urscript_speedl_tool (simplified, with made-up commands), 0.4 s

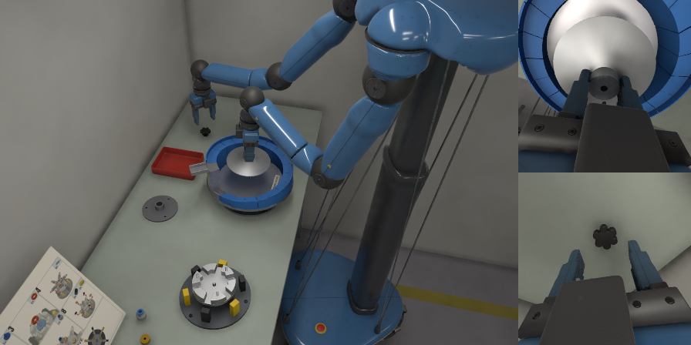R -205 1073 1483, 0 100 -1, -85 0 -53, 62. L -18 965 1139, -4 100 4, -7 -4 100, 40. Base. Camera 1159, 1 68 73, 100 -2 0

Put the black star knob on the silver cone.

right: speedl(in_tool([0.000, -0.001, 0.055, 0.00, 0.00, 0.00]), a=5)
right: rq_move(86)
left: speedl(in_tool([-0.008, 0.006, 0.039, 0.08, -0.08, -0.01]), a=5)
left: rq_move(255)
set_base([0.000, 0.000, 0.000])
